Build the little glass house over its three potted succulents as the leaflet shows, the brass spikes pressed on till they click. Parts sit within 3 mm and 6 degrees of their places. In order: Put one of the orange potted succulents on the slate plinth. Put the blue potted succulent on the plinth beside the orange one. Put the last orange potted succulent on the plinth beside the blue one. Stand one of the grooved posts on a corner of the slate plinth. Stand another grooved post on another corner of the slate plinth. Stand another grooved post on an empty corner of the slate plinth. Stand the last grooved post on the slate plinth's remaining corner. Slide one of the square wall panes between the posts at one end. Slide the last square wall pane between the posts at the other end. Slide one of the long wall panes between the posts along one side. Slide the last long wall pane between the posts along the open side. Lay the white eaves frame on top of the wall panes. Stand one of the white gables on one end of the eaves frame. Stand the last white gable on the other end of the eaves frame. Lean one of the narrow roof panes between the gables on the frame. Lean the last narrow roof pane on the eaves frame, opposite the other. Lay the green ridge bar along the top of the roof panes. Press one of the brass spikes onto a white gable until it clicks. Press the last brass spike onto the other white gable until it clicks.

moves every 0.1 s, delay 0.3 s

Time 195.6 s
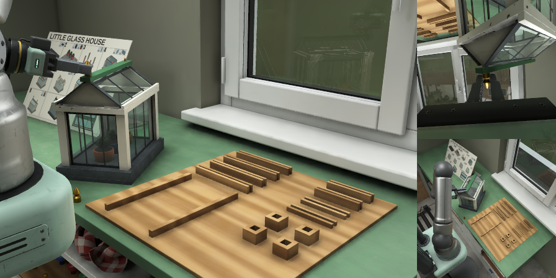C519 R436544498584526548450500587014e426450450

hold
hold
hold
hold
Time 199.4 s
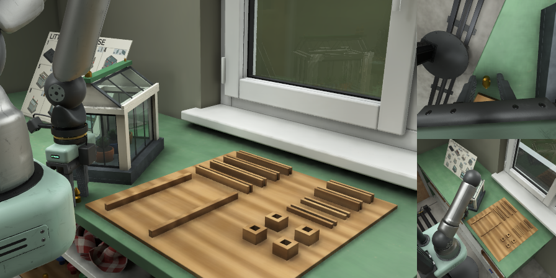C519 R432607468500600500527500596040e462464454

hold
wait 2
R500489500
R500476500
R500468500
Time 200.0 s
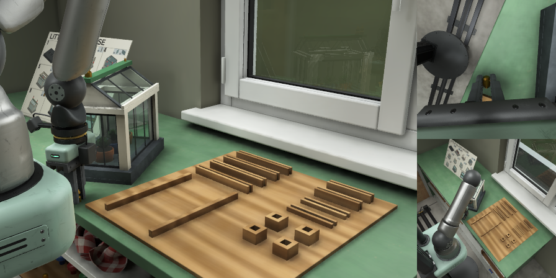C519 R432607468500600500527500596014e462464454

R500465500
R500463500
R500463499
R500463500
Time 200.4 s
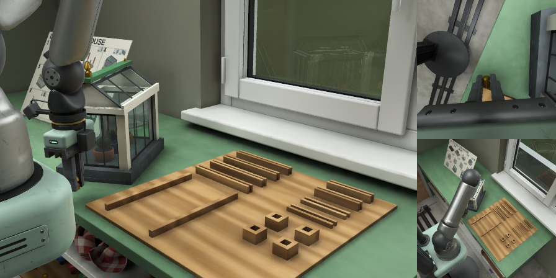C519 R432600468500600500527500596014e462457447

R500463500
R500463500
R500463501e503484469
R500461504
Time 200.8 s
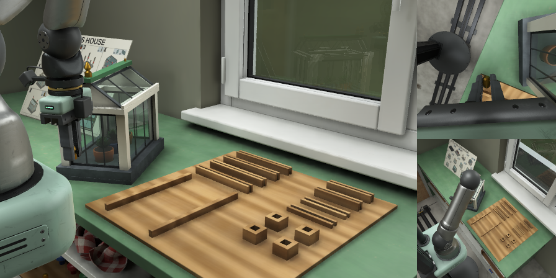C519 R432583468500600500527500596014e464446433

R501458509
R503457517
R505458524
R505464525500499500500
